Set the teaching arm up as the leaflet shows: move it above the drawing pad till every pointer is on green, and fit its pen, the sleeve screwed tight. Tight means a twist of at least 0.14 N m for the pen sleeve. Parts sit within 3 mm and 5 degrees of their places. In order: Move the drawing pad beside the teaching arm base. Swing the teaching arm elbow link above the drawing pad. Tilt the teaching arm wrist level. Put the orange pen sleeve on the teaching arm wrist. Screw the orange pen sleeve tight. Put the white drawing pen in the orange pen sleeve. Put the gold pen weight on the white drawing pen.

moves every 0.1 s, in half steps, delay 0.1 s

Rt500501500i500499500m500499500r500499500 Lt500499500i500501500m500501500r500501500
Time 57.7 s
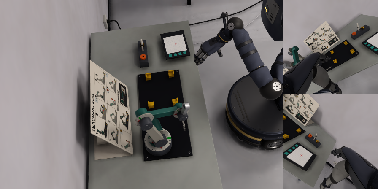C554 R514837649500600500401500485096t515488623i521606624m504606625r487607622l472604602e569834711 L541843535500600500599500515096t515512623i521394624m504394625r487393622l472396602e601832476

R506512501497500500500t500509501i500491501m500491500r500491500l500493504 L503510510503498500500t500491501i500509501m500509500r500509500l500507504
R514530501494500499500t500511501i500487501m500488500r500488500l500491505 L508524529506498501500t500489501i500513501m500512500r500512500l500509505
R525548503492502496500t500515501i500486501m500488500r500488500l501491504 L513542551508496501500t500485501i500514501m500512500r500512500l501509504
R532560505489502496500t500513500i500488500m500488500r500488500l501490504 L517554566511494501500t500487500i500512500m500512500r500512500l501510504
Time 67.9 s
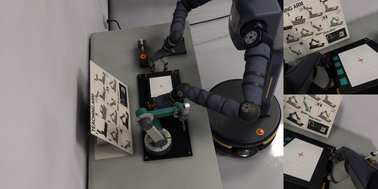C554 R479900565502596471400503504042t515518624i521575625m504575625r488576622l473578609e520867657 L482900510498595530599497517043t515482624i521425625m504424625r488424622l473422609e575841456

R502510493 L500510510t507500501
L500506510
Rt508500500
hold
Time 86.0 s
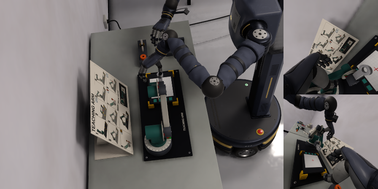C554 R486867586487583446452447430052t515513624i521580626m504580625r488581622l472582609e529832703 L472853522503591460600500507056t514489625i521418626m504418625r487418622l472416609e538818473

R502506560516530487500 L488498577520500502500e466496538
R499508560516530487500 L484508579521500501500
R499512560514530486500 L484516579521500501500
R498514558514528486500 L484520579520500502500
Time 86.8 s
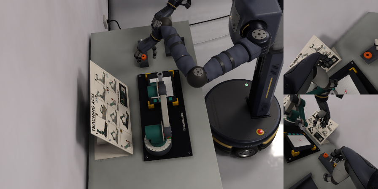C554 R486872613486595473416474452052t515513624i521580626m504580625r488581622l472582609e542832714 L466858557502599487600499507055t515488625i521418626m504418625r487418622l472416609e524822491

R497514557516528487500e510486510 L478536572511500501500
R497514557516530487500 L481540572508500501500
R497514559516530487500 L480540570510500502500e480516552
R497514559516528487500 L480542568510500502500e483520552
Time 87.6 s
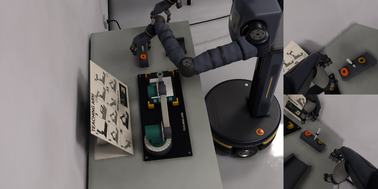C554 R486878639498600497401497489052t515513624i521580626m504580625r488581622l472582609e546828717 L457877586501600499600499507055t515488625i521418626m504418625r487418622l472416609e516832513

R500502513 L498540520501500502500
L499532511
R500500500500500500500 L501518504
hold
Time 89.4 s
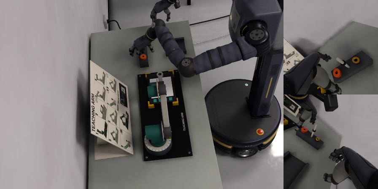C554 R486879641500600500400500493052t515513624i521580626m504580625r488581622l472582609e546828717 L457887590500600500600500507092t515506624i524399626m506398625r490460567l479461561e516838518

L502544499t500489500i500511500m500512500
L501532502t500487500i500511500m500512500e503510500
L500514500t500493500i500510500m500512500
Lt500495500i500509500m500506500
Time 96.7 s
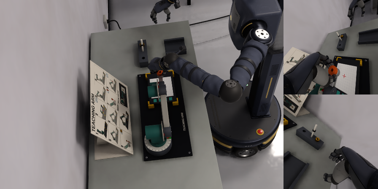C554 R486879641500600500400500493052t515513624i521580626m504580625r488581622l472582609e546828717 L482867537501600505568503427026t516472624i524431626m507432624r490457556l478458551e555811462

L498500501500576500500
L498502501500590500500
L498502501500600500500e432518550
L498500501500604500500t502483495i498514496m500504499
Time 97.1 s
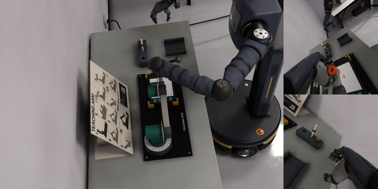C554 R486879641500600500400500493052t515513624i521580626m504580625r488581622l472582609e546827717 L481867537504600503513503401026t515472624i525431626m506432624r490457556l478458551e547816466

L498500501500606500500t502481495i498515496m500506499
L498500501500606500500t502481494e421502584
L498500501499606498500
L500502503497604500500m500506498
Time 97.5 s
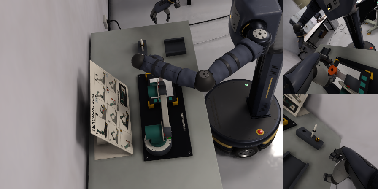C554 R485878641500600500400500493052t515513624i521580626m504580625r488581622l472582609e546827717 L481867537505600501438504422026t514472624i525431626m506431625r490457556l478458551e531818482

L501502502497604500500e451488583
L501502502498606501500e465454577
L500500500498586501500e477450560
L500500500497544500500
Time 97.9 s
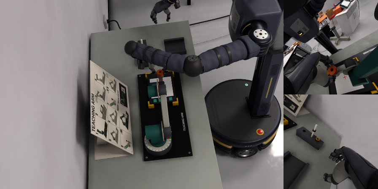C554 R486879641500600500400500493052t515513624i521580626m504580625r488581622l472582609e546828717 L481867538504600497401503487026t514472624i525431626m506432625r490457556l478458551e520814499

Lt504481494i497515495
hold
Lt503487497i497512497m501503499
L500500497t502493499i499507499m500501500
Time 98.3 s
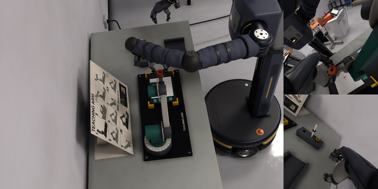C554 R486879641500600500400500493052t515513624i521580626m504580625r488581622l472582609e546828717 L481867538504600496400504498026t514472624i525431626m505432625r490457556l478458551e519811503

L500500497501498502500t500499500i500501500m500501500
L502500496504494505500t500501500i501499500m500499500
L505500496505490506500t500502500i500497500m500498500
L505500496505470506500t501503500i500496500m500496500e515496467
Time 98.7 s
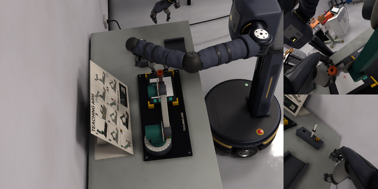C554 R486879641500600500400500493052t515513624i521580626m504580625r488581622l472582609e546828717 L481867537502600498400501495029t513475624i525430626m506430625r490457556l478458551e519811502

L505500496503432503500t501506500i500494500m500494500r500501502l500501501
L502500496501404502500t502506500i499496500m500496500r500502504l500502504e534500437
L500500497503396500500t501504500r500503505l500501503
L502498499501396502500i499500499r500501506l501501505e555496422
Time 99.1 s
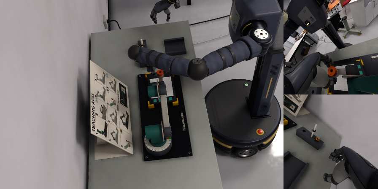C554 R486879641500600500400500493052t515513624i521580626m504580625r488581622l472582609e546828717 L482868537500600499417499445041t515480624i525425626m506425625r490458558l478460553e524810492

L503498500501394502500e562492421
L501498502501394502500r500500504l500500503e569486426
L502500499503394500500m501500500l500500502
L502498499503396500500r500500502l500500502e571474445
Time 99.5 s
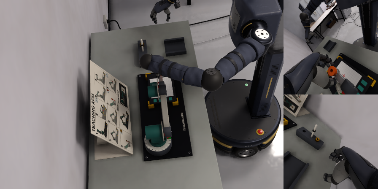C554 R486879641500600500400500493052t515513624i521580626m504580625r488581622l472582609e546828717 L482868537500600498480498402041t515481624i524425625m506425625r490459564l478460557e537808475

L501498502501402502500r500500502
L501498502501410502500
L501498502501424502500l501501501e535454490
L501498502501436502500
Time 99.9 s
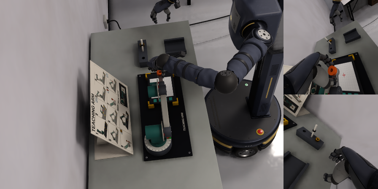C554 R486879641500600500400500493052t515513624i521580626m504580625r488581622l472582609e546828717 L482867537501600499549499413042t515481624i524425625m507425625r490460566l478460559e550802467

L501498502501440502500
L501500502500440500500e504452517
L501500502499442498500e497476513
L501500502500442500500e493508501
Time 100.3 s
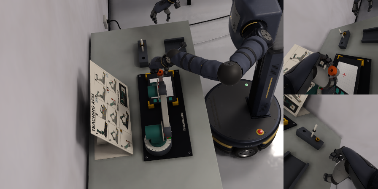C554 R486879641500600500400500493052t515513624i521580626m504580625r488581622l472582609e546828717 L482867537500600499582499443042t515481624i524425625m507425625r490460566l479461560e553791469

L500500500500440500500e486526499
L497500500498426501500e471540503
L497500500498410501500e452534521
L498500501501400502500
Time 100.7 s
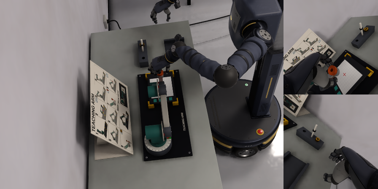C554 R486879641500600500400500493052t515513624i521580626m504580625r488581622l472582609e546828717 L482867537501600499600499491042t515481624i524425625m507425625r490460566l479461560e550796469

L500500503500396500500
L500500503497394500500e427480582
L498500501497398500500
L500500500499430498500
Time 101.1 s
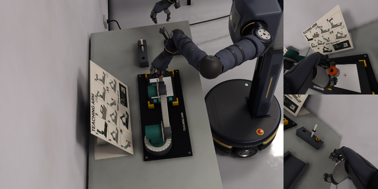C554 R486879641500600500400500493052t515513624i521580626m504580625r488581622l472582609e546828717 L482867538500600500577500563042t515481624i524425625m507425625r490460566l479461560e536795481

L501500502499472498500
L502500499
hold
hold
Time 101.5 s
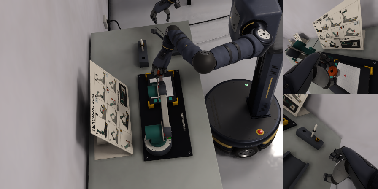C554 R486879641500600500400500493052t515513624i521580626m504580625r488581622l472582609e546828717 L482867538500600499562501579042t515481624i524425625m507425625r490460566l479461560e531795488

hold
Lt500495500i500506500m500505500
L502500499500502500500i500510500
L502500499500504500500t500495500i500506500m500505500
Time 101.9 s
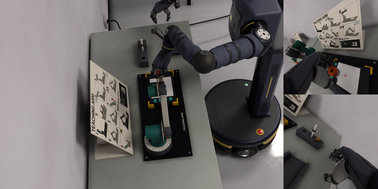C554 R486879641500600500400500493052t515513624i521580626m504580625r488581622l472582609e546828717 L481867538500600499562500578037t515479624i524428625m507427625r490460566l479461560e531795488

L500500500500504500500t500496500i500504500m500505500
L500500500500506500500t500496500i500498500m500505500
L500500500500516500500t500500499i499500500m499500500
L500500500502550499500t501491498i499505499m499503499r500500498l500500499e531496462
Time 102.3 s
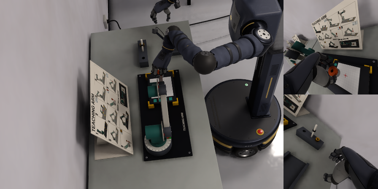C554 R486879641500600500400500493052t515513624i521580626m504580625r488581622l472582609e546828717 L481867538500600499566501575029t515476625i524430625m507432626r490460566l479461560e531795488

L500500500502584499500t501483495i499510498m499507497r500500497l500500497
L502498499500600500500t500488498i499507499m500506498l501500497e565514424
L502498499501602502500t500487497i499507499m500507498r500500497
L500500500501596502500t500485496i499508498m500508497r500500497l501499497e563520438
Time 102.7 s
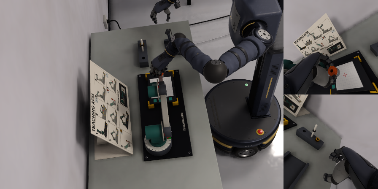C554 R486879641500600500400500493052t515513624i521580626m504580625r488581622l472582609e546828717 L482867538501600499597499523027t516474624i524432625m506432625r490460564l479461557e541796476

L500500500500590500500t500483495i499509497e553508457
L502500499502582499500t500481494i499510497m500509496r500500497
L499500498502574499500t500480494i498512497m500511496r500500497l500500498e525510480
L499498498503568500500l500500498
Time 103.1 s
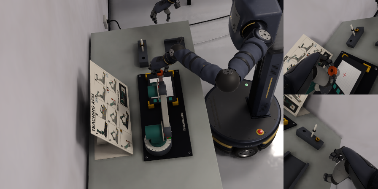C554 R486879641500600500400500493052t515513624i521580626m504580625r488581622l472582609e546828717 L482868538501600499591499459026t515473624i524432625m505433625r490460560l479460554e552800466

L499498498501566502500r500499497l500500498
L497500500500568500500e494550492
L497498500500568500500e483572495
L499500498502576499500t500482495i499510497m501509497r499499499l500499499e475570504
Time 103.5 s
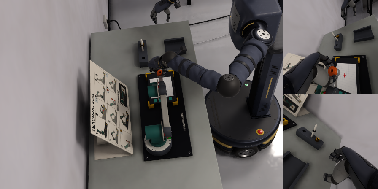C554 R486879641500600500400500493052t515513624i521580626m504580625r488581622l472582609e546828717 L482867538500600499559499419026t516474624i524433625m505433625r491459557l479460552e552805464

L499500498500588497500
L497500500500598497500t499484496i499509498m501508497
L497500500500602497500t499485496r500499499l500499499
L499500498502604499500
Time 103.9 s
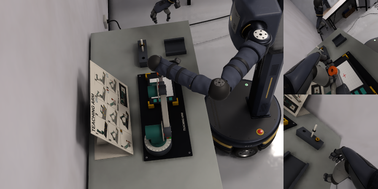C554 R486879641500600500400500493052t515513624i521580626m504580625r488581622l472582609e546828717 L481867537500600499496499400026t516473624i524432625m507433625r490458557l479459551e544817468

L499500498499604498500t499486496r500499499e431502571
L500500500499604498500t499487497e430490579
L499500498499604498500
L499500498499604498500i498509498m500508497r500499500e444492581
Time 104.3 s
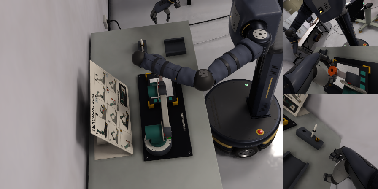C554 R486879641500600500400500493052t515513624i521580626m504580625r488581622l472582609e546828717 L481867537499600500427500431026t515473624i524432626m507432625r490457556l478458551e530818483

L498500501497604500500t500488497e456468576
L497500500496584498500i498508498e472452564
L499500498496544498500
hold
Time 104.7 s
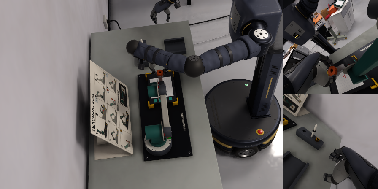C554 R486879641500600500400500493052t515513624i521580626m504580625r488581622l472582609e546828717 L481868537500600500400500491026t515473624i524432626m507432625r490457556l478458551e521812498

hold
hold
L500500500500498500500t501493499i499505499m500505499
L502500499500496500500t500499500i500501500m500501500
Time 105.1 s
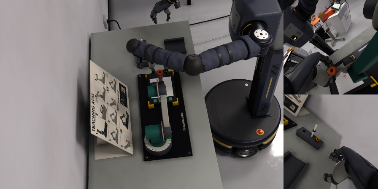C554 R486879641500600500400500493052t515513624i521580626m504580625r488581622l472582609e546828717 L481868537500600500400500492026t514473624i524432626m507432625r490457556l478458551e521811499

L502500499500492500500t500501500i500498500m500499500
L502500499499482498500t500502500i500497500m500497500
L502502499500448500500t501503500i500496500m500496500e515500470
L502502499498416501500t501505500i500494500m500494500r500501502l500501501
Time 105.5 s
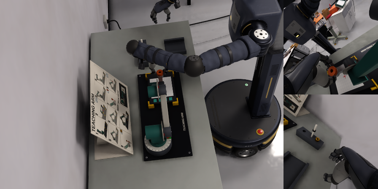C554 R486879641500600500400500493052t515513624i521580626m504580625r488581622l472582609e546828717 L481868537500600500402500480031t514476624i524430626m507430625r490457556l478458551e521812498

L503500497500400500500t501505500m500496500r500502503l500501503
L503498497501396502500r500502507l500502506e552500422
L502498499501396502500r500500505
L501498502501396502500r500501503l500501502e565488427
